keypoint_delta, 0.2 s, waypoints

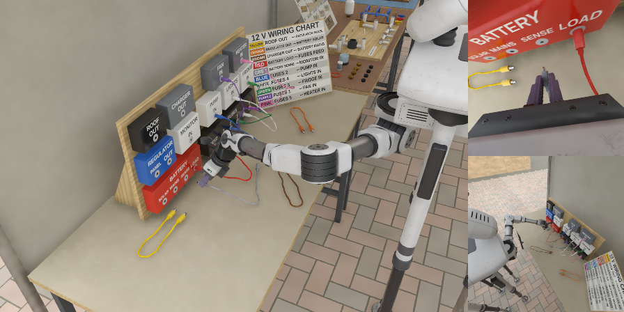R -151 983 1131, -51 86 8, 43 17 89, 12. Base. Camera 1051, -3 61 79, 100 4 0

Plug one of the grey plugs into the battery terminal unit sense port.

R493502504504500516495496494
